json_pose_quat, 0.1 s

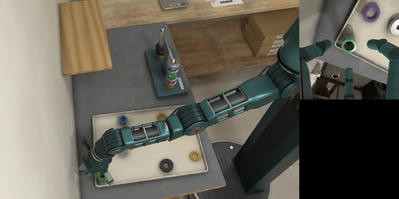R 739 89 91, 0 -1 -100, -100 2 0, 79, tips 0 -48 153, 42 24 152, -41 24 152. Base. Camera 645 484 1124, -12 -55 -83, -98 19 2
{"arm": {"position": [0.739, 0.089, 0.091], "rotation": [0.002, 0.701, -0.713, 0.002], "gripper": 0.079, "thumb": [0.000, -0.048, 0.153], "index": [0.042, 0.024, 0.152], "middle": [-0.041, 0.024, 0.152]}, "base": [0.000, 0.000, 0.000]}

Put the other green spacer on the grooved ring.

{"arm": {"position": [0.739, 0.088, 0.074], "thumb": [0.000, -0.047, 0.153], "index": [0.043, 0.024, 0.152], "middle": [-0.041, 0.023, 0.152]}}
